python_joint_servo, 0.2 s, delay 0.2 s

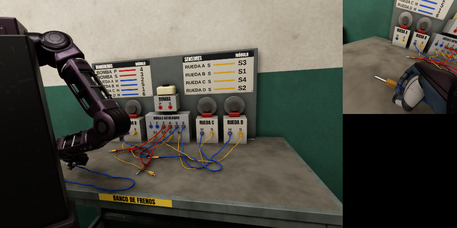R joints -39 24 -34 119 -55 -60 121, 221 -135 33, 38 24 -89, 64 -76 7, 1, tips 14 27 90, 16 43 91, 6 38 52, -8 36 47, -18 35 42. Torso joints 884. Base. Camera -688 -199 423, 88 -41 -22, -44 -90 -7
arm.servo_j([-0.686, 0.427, -0.595, 2.080, -0.969, -1.047, 2.117])
arm.gripper.move(0.001)
arm.move_thumb(0.014, 0.027, 0.090)
arm.move_index(0.016, 0.043, 0.091)
arm.move_middle(0.006, 0.038, 0.052)
arm.move_ring(-0.008, 0.036, 0.047)
arm.move_little(-0.018, 0.035, 0.042)
torso.move(0.884)
base.move(0.000, 0.000, 0.000)

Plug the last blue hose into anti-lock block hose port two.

arm.servo_j([-0.674, 0.349, -0.519, 2.132, -0.987, -1.170, 2.103])
arm.gripper.move(0.000)
arm.move_thumb(0.017, 0.042, 0.083)
arm.move_index(0.019, 0.031, 0.083)
arm.move_little(-0.018, 0.035, 0.043)
